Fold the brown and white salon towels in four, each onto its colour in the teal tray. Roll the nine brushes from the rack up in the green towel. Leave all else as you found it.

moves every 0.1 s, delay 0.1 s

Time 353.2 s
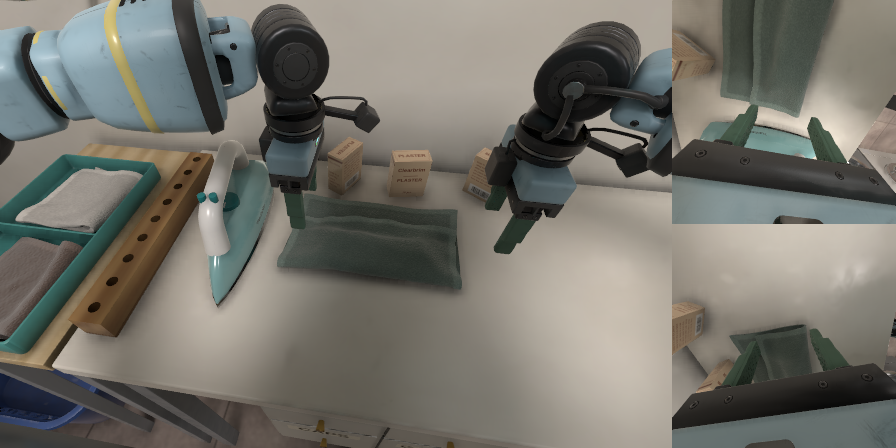C549 R558591327499600500485500401073e612532272 L489590338500600500484500401070e417536310 E509549

R514501500504485507500 L523503495
R513501500504485507505 L522503496501500500506e518498503
R512501501504486507500 L519504497e516497502
R511501501504486507505 L517504497501500500505
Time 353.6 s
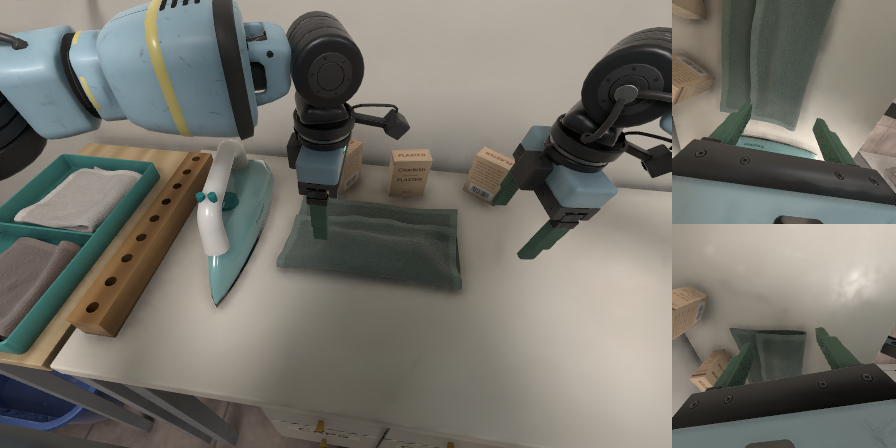C549 R564590327489599505507506400085e619535266 L498591336500600501484501401086e424535311 E509549

R510501501504485507500 L517504497
R510503500503485507505 L517507497501500500505
R509502500503486507500 L515506497
R507502500504486507505 L513505497501500499506
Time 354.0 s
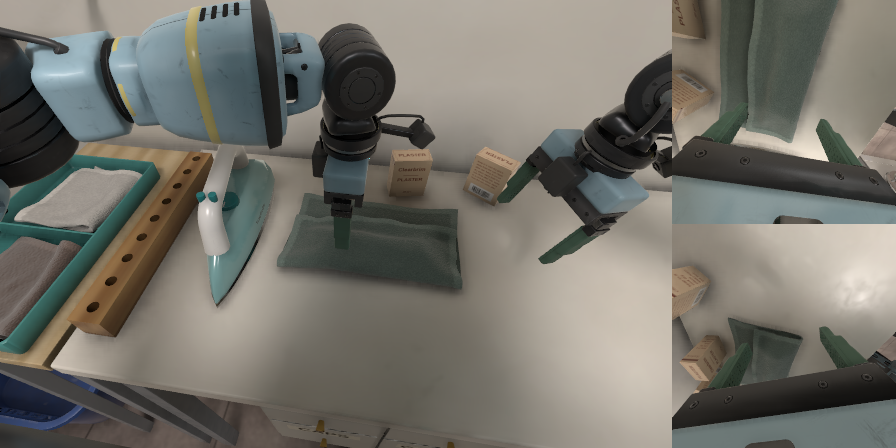C549 R568591327477597507527513405095e624539261 L506594334500600503484502401096e431536312 E509549

R506503500504485507500 L512505498
R505503501504485507500e505505493 L511506499501500500500
R505503502506486507500 L509507499
R504504503508487507504 L508507498
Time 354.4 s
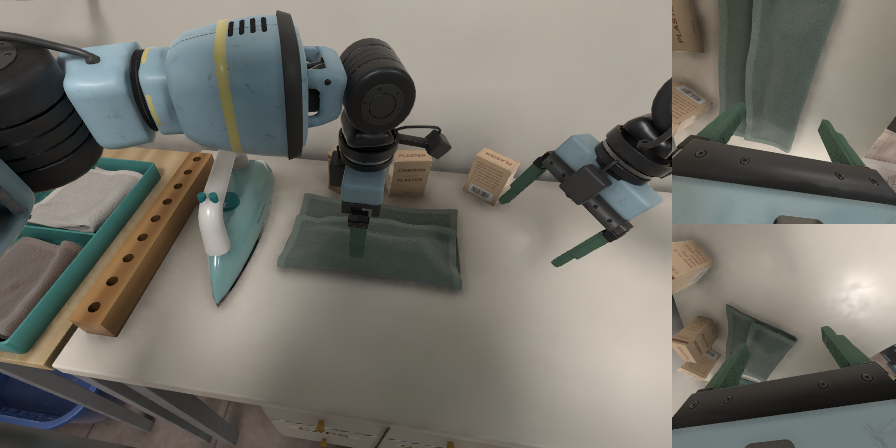C549 R571593327465594507546523414100e628543257 L511597334500600504484504401102e436538312 E509549

R503507502508487507500 L507509498
R503506503509486508500 L508507499
R503508503509486508500 L507508499
R502509502510487508504 L506509499
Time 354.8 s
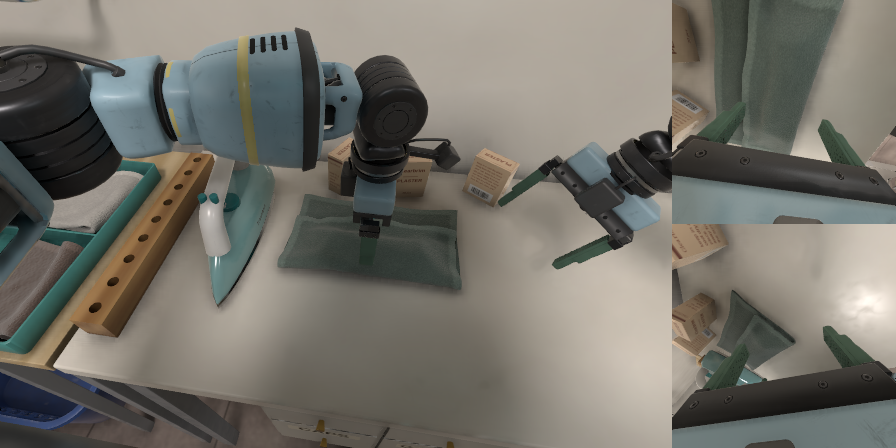C549 R572596329453588510559539429104e630547254 L514600333500600504484504401102e439540312 E509549

R501508502510487508500 L505510499
R501507502509486507500 L504510499
R501507501509486507500 L503509499
R500506501509487507500 L502509499
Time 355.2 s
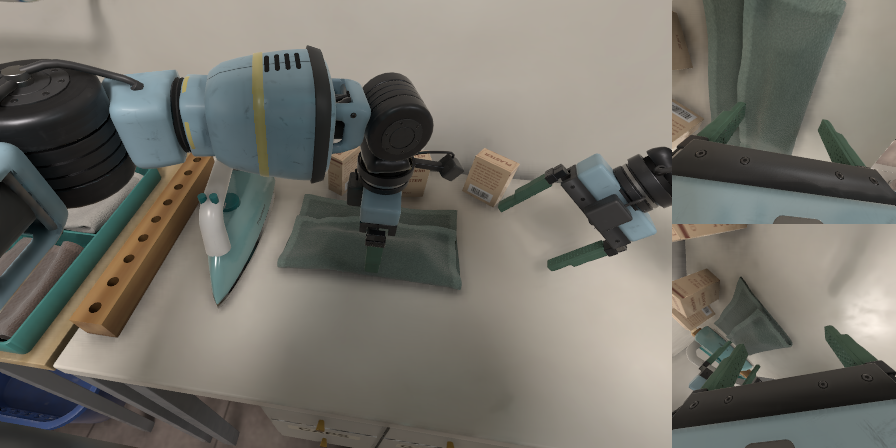C549 R573599330442580511566555449108e631553251 L516605333500600504484504401102e441542312 E509549

R499505500507491506500 L501509500
R498504500505494505500 L500509500
R499504500504496504500 L500508500
R500504500504496503500 L500509500
